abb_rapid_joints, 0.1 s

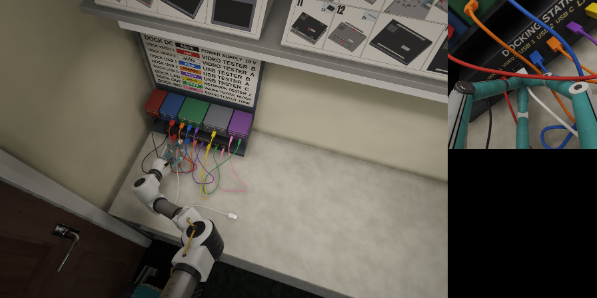R joints 69 8 -122 73 -3 -64 -78, 762 73 57, 92 2 -40, -37 -36 -86, 0, tips 0 -3 201, 5 4 201, -5 4 201. Torso joints 470. Base. Camera 300 -313 1097, 44 15 -88, 34 -94 1
MoveAbsJ [69.3,7.8,-121.8,73.2,-2.6,-64.4,-78.5], vmax, fine, tool0;
g_MoveTo 0.0;
Set_thumb [0.0,-3.1,200.7];
Set_index [5.3,3.9,201.0];
Set_middle [-5.1,3.7,201.4];
Set_torso [470.5];
Set_base [0.0,0.0,0.0];

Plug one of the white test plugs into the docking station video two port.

MoveAbsJ [69.3,7.8,-121.9,73.2,-2.7,-64.4,-78.4], vmax, fine, tool0;
Set_thumb [0.0,6.1,197.3];
Set_index [-5.0,-2.3,196.8];
Set_middle [6.1,-3.5,196.9];
Set_base [-0.1,0.0,0.0];
